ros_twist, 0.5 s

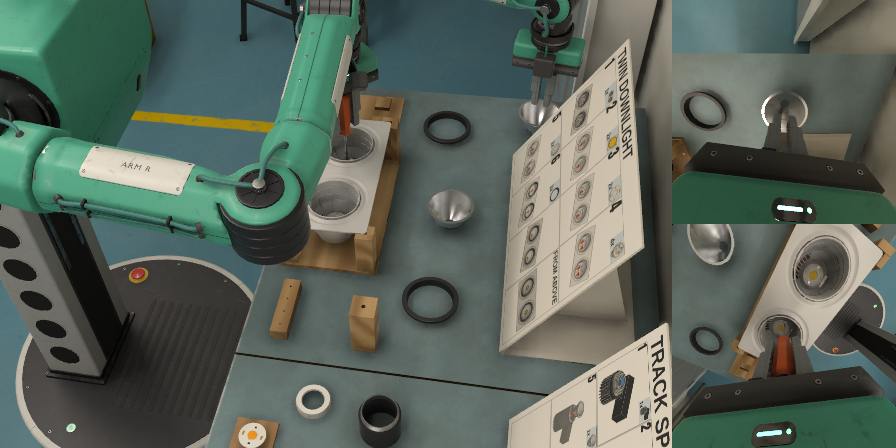R 490 70 951, 2 -1 -100, -76 -65 0, 25. L 806 252 881, 0 0 -100, 98 -17 0, 9. Base. Camera 738 -957 1868, -18 65 -74, 98 19 -6

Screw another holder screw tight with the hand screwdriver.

right_twist: {linear: {x: 0.000, y: 0.000, z: -0.012}, angular: {x: 0.00, y: 0.00, z: 0.00}}
right_gripper: {position: 0.000}
left_twist: {linear: {x: 0.000, y: 0.000, z: 0.000}, angular: {x: 0.00, y: 0.00, z: 0.00}}
left_gripper: {position: 0.010}
cmd_vel: {linear: {x: 0.000, y: 0.000}, angular: {z: 0.000}}
